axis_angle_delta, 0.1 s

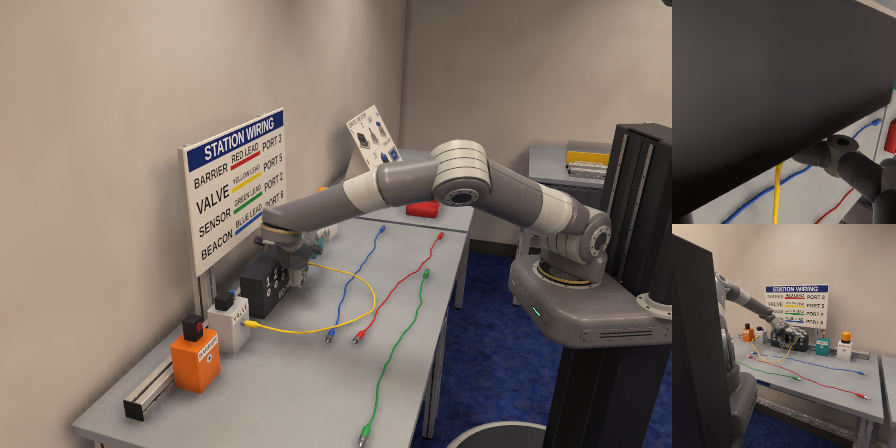R 648 -226 62, -21 -69 -69, -28 -63 72, 9, tips 0 -19 158, 30 95 176, 0 13 160, -30 95 177. Base. Camera 694 1021 699, -9 -92 -39, -100 10 1

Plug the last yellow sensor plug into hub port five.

position: 0.0 -0.1 0.0; rotation: 0.31 -0.16 -0.94 0.1; gripper: 1.5; thumb: 0.0 -0.4 -0.1; index: 0.0 0.0 0.0; middle: 0.0 0.4 -0.1; ring: 0.0 0.0 0.0
base: 0.0 0.0 0.0
